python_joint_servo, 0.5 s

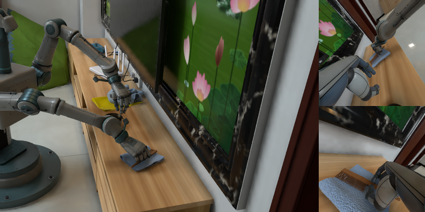R joints 107 -9 26 38 -48 -29 69, 801 17 381, 23 26 -94, 97 -17 19, 0, tips 18 36 104, 19 58 105, 7 32 70, -8 29 64, -17 30 57. L joints 164 4 -4 105 51 -32 -57, 586 179 504, 10 -5 -99, -89 44 -11, 29, tips 15 -26 122, 23 -69 123, 6 -70 123, -9 -31 79, -18 -32 70. Torso joints 210. Camera 1298 -1118 1256, -33 84 -44, 91 40 8
right.servo_j([1.863, -0.153, 0.454, 0.668, -0.831, -0.505, 1.202])
right.gripper.move(0.000)
right.move_thumb(0.018, 0.036, 0.104)
right.move_index(0.019, 0.058, 0.105)
right.move_middle(0.007, 0.032, 0.070)
right.move_ring(-0.008, 0.029, 0.064)
right.move_little(-0.017, 0.030, 0.057)
left.servo_j([2.864, 0.073, -0.064, 1.830, 0.893, -0.557, -0.993])
left.gripper.move(0.029)
left.move_thumb(0.015, -0.026, 0.122)
left.move_index(0.023, -0.069, 0.123)
left.move_middle(0.006, -0.070, 0.123)
left.move_ring(-0.009, -0.031, 0.079)
left.move_little(-0.018, -0.032, 0.070)
torso.move(0.210)

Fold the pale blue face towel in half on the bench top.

right.servo_j([1.853, -0.142, 0.481, 0.671, -0.883, -0.506, 1.226])
right.move_thumb(0.017, 0.040, 0.100)
right.move_index(0.021, 0.051, 0.100)
right.move_middle(0.007, 0.032, 0.071)
right.move_ring(-0.008, 0.029, 0.063)
right.move_little(-0.016, 0.031, 0.058)
left.servo_j([2.864, 0.074, -0.063, 1.830, 0.893, -0.556, -0.995])
left.move_middle(0.006, -0.070, 0.122)
left.move_ring(-0.009, -0.031, 0.077)
left.move_little(-0.018, -0.033, 0.071)
